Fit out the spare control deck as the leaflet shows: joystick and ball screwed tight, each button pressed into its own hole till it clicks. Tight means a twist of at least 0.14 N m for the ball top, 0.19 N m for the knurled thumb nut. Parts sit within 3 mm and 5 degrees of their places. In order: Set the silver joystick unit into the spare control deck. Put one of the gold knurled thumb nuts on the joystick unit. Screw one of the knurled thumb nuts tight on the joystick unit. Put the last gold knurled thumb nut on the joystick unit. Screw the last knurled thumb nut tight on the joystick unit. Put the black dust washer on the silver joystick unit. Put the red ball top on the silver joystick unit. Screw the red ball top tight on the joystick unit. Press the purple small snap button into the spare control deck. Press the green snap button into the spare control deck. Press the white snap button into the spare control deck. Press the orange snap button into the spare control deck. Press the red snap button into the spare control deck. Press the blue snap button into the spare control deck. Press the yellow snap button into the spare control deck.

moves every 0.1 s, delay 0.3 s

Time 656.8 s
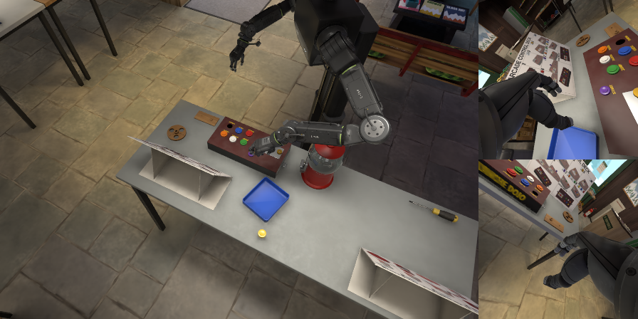C558 R497786582500600500434500425050t513508605i520570606m505571605r492533556l482533550e570722637 L521771429496600500600504492052t512493605i520429605m505429605r492466556l482467550e609699405

B480540477
B484532481
B489523486
L499499503 B493513492
hold
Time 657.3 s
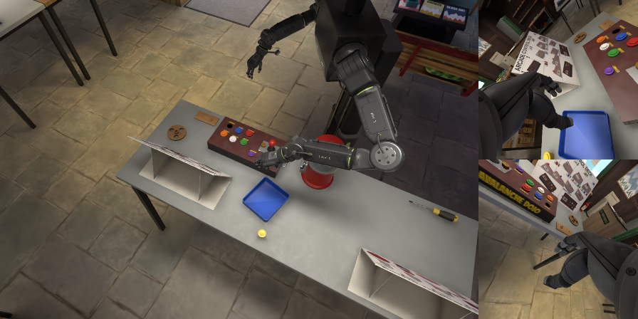C558 R519786568499600500426500432050t513508605i520570606m505571605r492533556l482533550e598722614 L527772413496600501598504482052t512493605i520429605m505429605r492466556l482467550e611699379

hold
hold
hold
hold
hold
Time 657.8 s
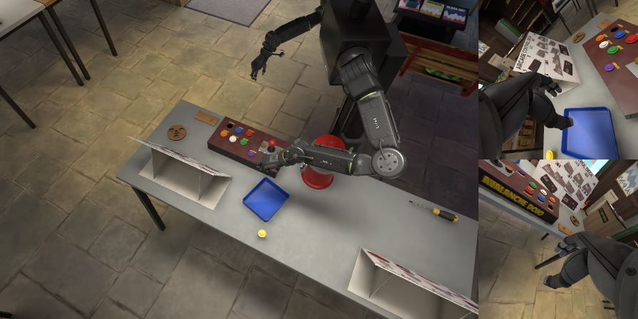C558 R523787566500600500425500434050t513508605i520570606m505571605r492533556l482533550e605722608 L527771411497600500598503480052t512493605i520429605m505429605r492466556l482467550e612699373

hold
hold
hold
L500504494500498500500
L499509484500496500500
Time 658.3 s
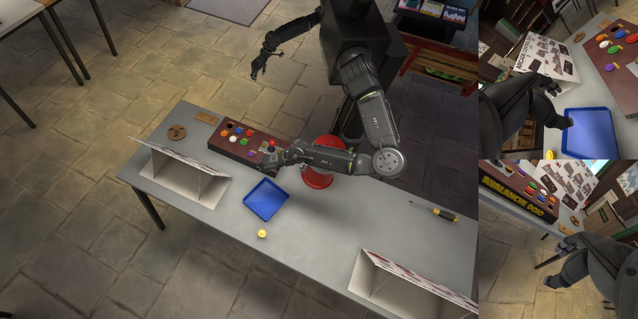C558 R523787565500600500425500434050t513508605i520570606m505571605r492533556l482533550e605722608 L527772410497600501598503480052t512493605i520429605m505429605r492466556l482467550e612699373

L497516471500493500500
L495521460500490500500
L494526451500487500500
L493530444500485500500
L492532440500484501500
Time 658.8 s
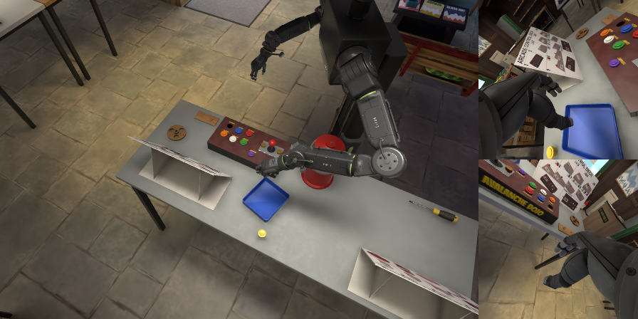C558 R523787565500600500425500434050t513508605i520570606m505571605r492533556l482533550e605722608 L526775405497600500599503484052t512493605i520429605m505429605r492466556l482467550e612699373

L493534438499483501500
L493535437499483500500
L494535437499483500500
L495534440499485500500
L495532445499486501500
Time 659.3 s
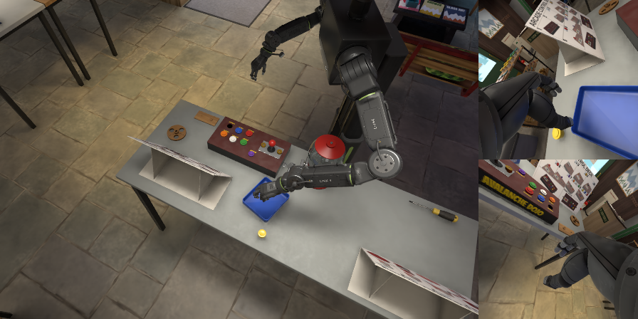C558 R523787565500600500425500434050t513508605i520570606m505571605r492533556l482533550e605722608 L524786384496600500600504504052t512493605i520429605m505429605r492466556l482467550e611703374

L496530455499488501500
L496528466499489501500
L498524478499492500500
L499519487499494500500
L500513494
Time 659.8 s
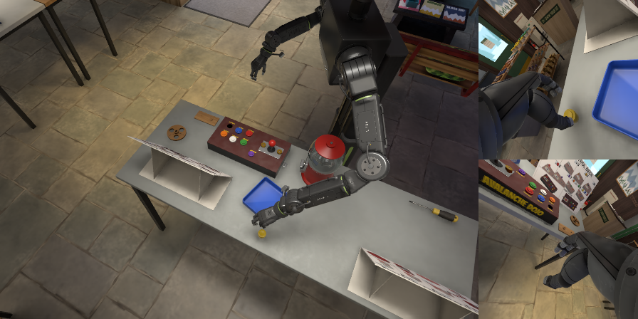C558 R523787565500600500425500434050t513508605i520570606m505571605r492533556l482533550e605722608 L522799363496600500597504523052t512493605i520429605m505429605r492466556l482467550e604709375

L500508497
L501504499500499500500
hold
hold
hold
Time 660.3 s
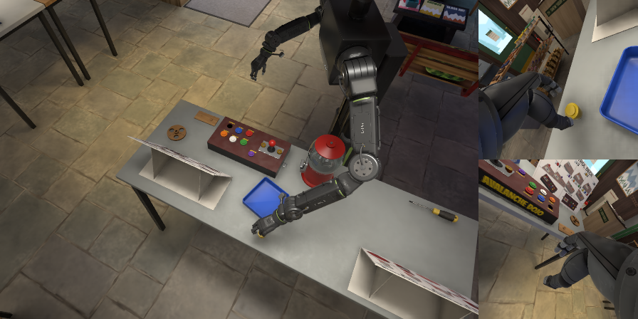C558 R523787565500600500425500434050t513508605i520570606m505571605r492533556l482533550e605722608 L521806358497600499596504529052t512493605i520429605m505429605r492466556l482467550e600714378

hold
hold
hold
L501499501
L501499502
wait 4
L501504499
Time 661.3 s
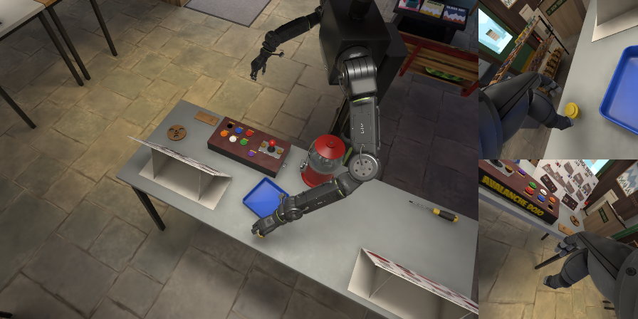C558 R523787565500600500425500434050t513508605i520570606m505571605r492533556l482533550e605722608 L521806358497600499596504529052t512493605i520429605m505429605r492466556l482467550e600715378

L501510499
L501515498
L501518498
L501519499
L500518499
L500514499
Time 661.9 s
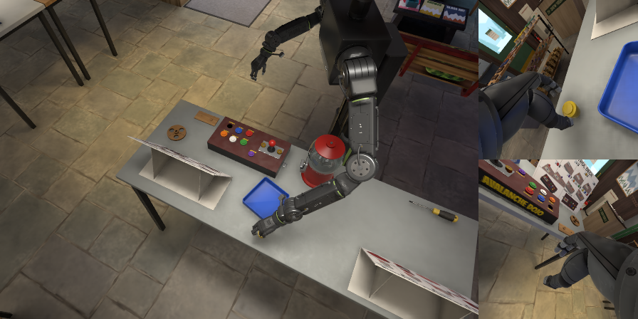C558 R523787565500600500425500434050t513508605i520570606m505571605r492533556l482533550e605722608 L521809358497600499596504529052t512493605i520429605m505429605r492466556l482467550e599716379

L500510499t500498500i500503500m500503500
L500506500t500496500i500505500m500505500
L501505501m500505500
Lt500496500i500505500m500505500
Lt500496500i500505500m500505500
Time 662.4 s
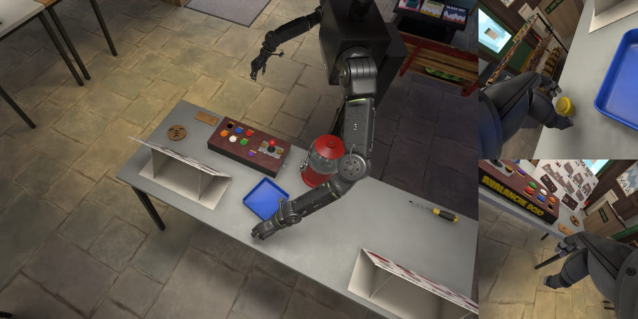C558 R523787565500600500425500434050t513508605i520570606m505571605r492533556l482533550e605722608 L521815357497600499596504529050t513492605i520430605m505430605r492466556l482467550e594718380

Lt500496500i500505500m500505500
Lt500496500i500505500m500505500
Lt500496500i500505500m500505500
Lt500495500i500505500m500505500
Lt500495500i500505500m500505500
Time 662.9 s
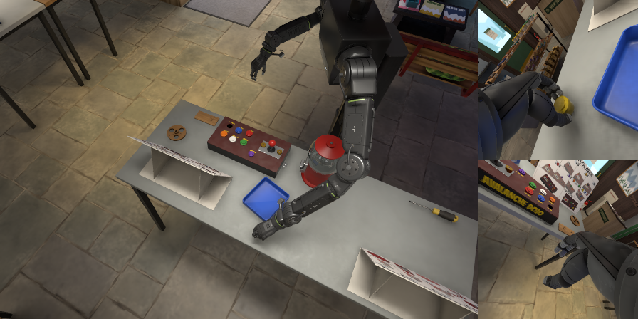C558 R523787565500600500425500434050t513508605i520570606m505571605r492533556l482533550e605722608 L521816358497600499596504529036t513486605i520438605m505438605r492466556l482467550e593719381

Lt500500499i500503500m500500499
Lt500494499i500502499m500503499r500500499
Lt501489498i500503499m500504498r500500497l500500498
L500499500t501485497i499505498m500506498
L500495500l501500498
L500490500i499506498m500507498r500500498l501500498
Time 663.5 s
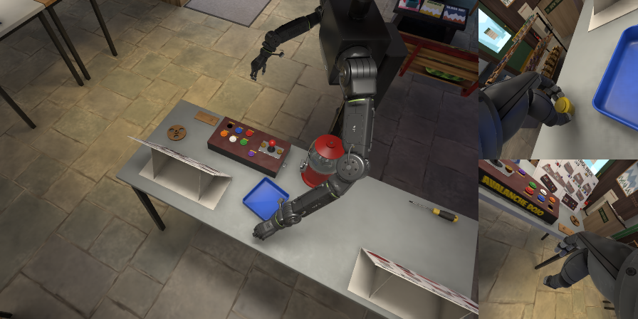C558 R523787565500600500425500434050t513508605i520570606m505571605r492533556l482533550e605722608 L521816358497600499596504529030t513485605i520443606m505441605r492466556l482467550e593719381

L501483500r500500498
L502476501r500500498l500500498
L502471503
L501467506500501500500i499506499r500500498l500500498
L500464514500502500500
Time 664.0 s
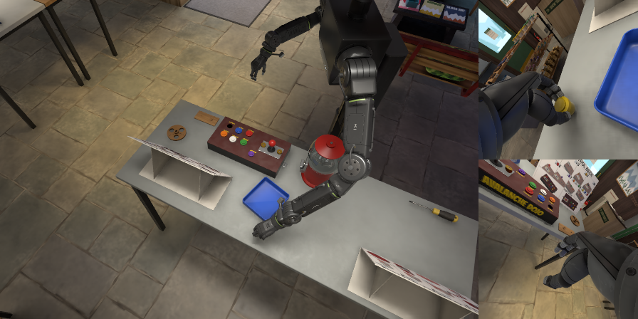C558 R523787565500600500425500434050t513508605i520570606m505571605r492533556l482533550e605722608 L521814357497600499596503529028t513483604i520443605m506442605r492466552l483467547e594718380

L499460523500503500500
L498458532500504500500r500499498l500499499
L497456538500505500500
L497457542500505500500
L496459543500505500500
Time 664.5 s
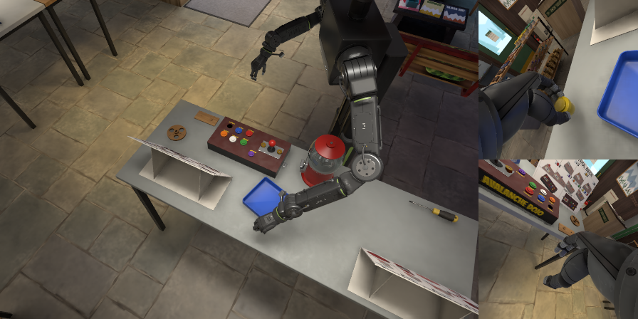C558 R523787565500600500425500434050t513508605i520570606m505571605r492533556l482533550e605722608 L521802361497600499596503528028t513483604i520443605m506442605r492466550l482467545e603713378

L497464540r499499499l500499499
L498469535500503500500
L499477527
L499484519500502500500
L500491511
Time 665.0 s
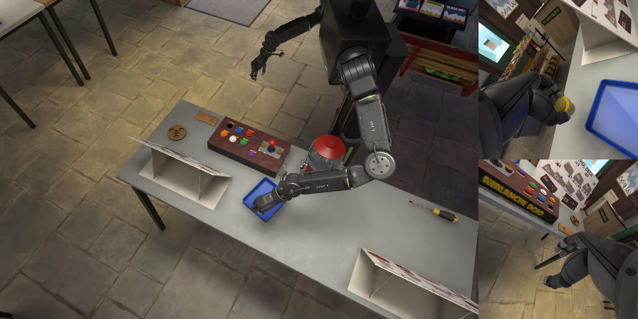C558 R523787565500600500425500434050t513508605i520570606m505571605r492533556l482533550e605722608 L519786375497600499597503522028t513483604i520443605m506442605r492465548l482466544e610709377

hold
hold
hold
hold
B501497500
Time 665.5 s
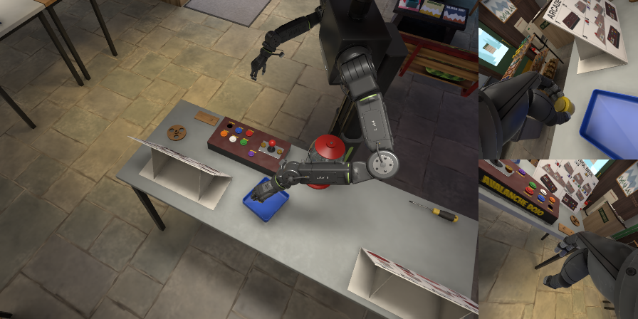C558 R523787565500600500425500434050t513508605i520570606m505571605r492533556l482533550e605722608 L519780383497600499598503520028t513483604i520443605m506442605r491465547l482465543e612708377

B504490500
B509479501
L499498504 B514467501
B518456501
B522448501
B524443502
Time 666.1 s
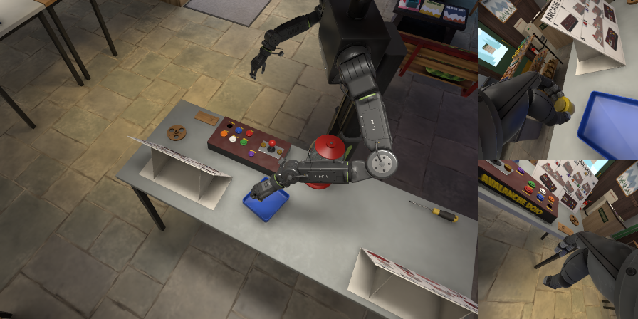C558 R521786568499600500425500434050t513508605i520570606m505571605r492533556l482533550e603722612 L518780386497600499598503520028t513483604i520443605m506442605r491465547l482465543e610708381

B526439502
B526438502
B526439502
B524442501
B522448501
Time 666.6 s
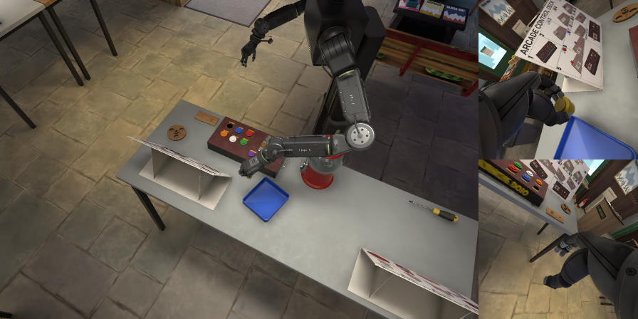C558 R508787596500600500425500433050t513508605i520570606m505571605r492533556l482533550e591722638 L506780413497600499598503521028t513483604i520443605m506442605r491465547l482465543e598708407

B518456501
B514466501
B510476501
B505488500
hold
